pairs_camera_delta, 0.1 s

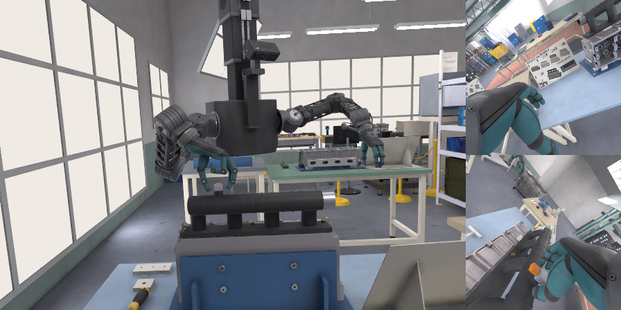R -41 83 889, 14 98 -12, 99 -14 -2, 43, tips 15 18 124, 24 76 125, 6 76 126, -10 41 63. L 591 35 1387, 4 99 12, -21 -11 97, 80, tips 15 1 124, 23 -95 125, 6 -95 126, -10 -40 66. Base. Camera 583, -5 -99 -12

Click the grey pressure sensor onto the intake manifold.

R: position x=+0 y=+0 z=+0 grip=+1 thumb thumb_x=+0 thumb_y=+0 thumb_z=+0 index index_x=+0 index_y=-1 index_z=+1 middle middle_x=+0 middle_y=+0 middle_z=+0 ring ring_x=+0 ring_y=+0 ring_z=+2 | L: grip=-1 thumb thumb_x=+0 thumb_y=+0 thumb_z=+0 index index_x=+0 index_y=+0 index_z=+0 middle middle_x=+0 middle_y=+0 middle_z=+0 ring ring_x=+0 ring_y=+0 ring_z=+0 | base forward=+0 left=+0 turn_left=+0.0
